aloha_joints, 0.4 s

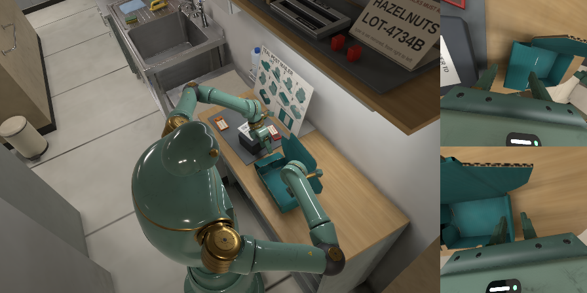R joints 75 26 -82 115 97 -114 115, 423 -57 111, 23 4 -97, 15 -99 -1, 30. L joints 61 68 -67 123 105 -78 78, 402 226 109, 12 -39 -91, 6 -91 40, 66. Torso joints 367. Base. Camera 71 -570 1212, 10 63 -77, 93 -34 -16
[1.060, 1.178, -1.172, 2.143, 1.828, -1.358, 1.356, 0.60, 1.310, 0.450, -1.427, 2.008, 1.698, -1.995, 2.006, 0.27, 0.367, 0.000, 0.000, 0.000]

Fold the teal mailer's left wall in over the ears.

[0.943, 1.188, -1.136, 2.126, 1.758, -1.106, 1.203, 0.60, 1.312, 0.385, -1.444, 1.948, 1.725, -2.031, 2.131, 0.27, 0.368, 0.000, 0.000, 0.000]
